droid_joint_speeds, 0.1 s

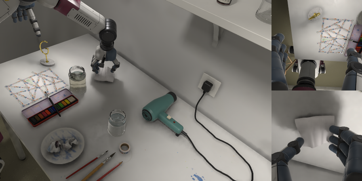R joints 146 -9 -30 75 -128 56 8, 745 -299 795, 11 16 -98, -67 75 5, 53, tips 0 -37 145, 23 34 147, 0 34 146, -23 34 146. L joints 147 7 84 94 120 86 -6, 527 -57 975, 0 0 -100, 0 -100 0, 126, tips 0 76 145, 23 -74 147, 0 -74 147, -23 -74 147. Torso joints 69. Camera 174 -947 1481, 58 45 -68, 69 -71 13

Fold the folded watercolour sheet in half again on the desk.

[-0.24, -0.11, -0.14, -0.34, -0.15, 0.18, 0.33, 0.62, 0.000, 0.000, 0.000, 0.000, 0.000, 0.000, 0.000, 0.000, 0.000, 0.000, 0.000, 0.000, 0.00, 0.01, 0.00, 0.01, 0.00, 0.00, 0.00, 0.00, 0.000, 0.000, 0.000, 0.000, 0.000, 0.000, 0.000, 0.000, 0.000, 0.000, 0.000, 0.000, 0.000]
